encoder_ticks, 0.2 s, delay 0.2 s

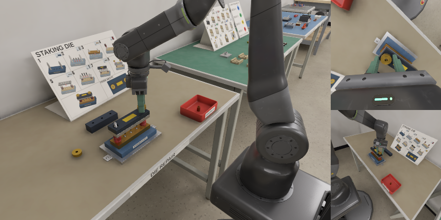R joints -24 27 94 0 60 158, 483 113 128, 0 0 -100, -72 70 0, 39. Torso joints 439. Base. Camera -36 546 544, 57 -61 -54, -73 -68 0
1780,2350,3115,2047,2730,3844,39,439,0,0,2048

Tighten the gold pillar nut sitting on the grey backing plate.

1781,2351,3114,2050,2733,3307,39,439,0,0,2048
